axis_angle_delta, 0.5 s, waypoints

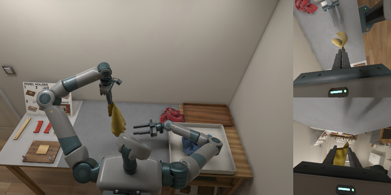R 499 27 151, -7 98 -19, -100 -7 -1, 46. L 500 182 448, 0 0 -100, -99 13 0, 3. Base. Camera -355 -85 1349, 71 2 -70, 5 -100 2

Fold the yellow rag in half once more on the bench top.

right position: -0.7 1.6 1.6; rotation: -0.16 0.02 0.99 10.7
left position: -0.2 0.0 0.0; rotation: 0.00 0.00 -1.00 21.3; gripper: 0.6
base: 0.0 0.0 0.0
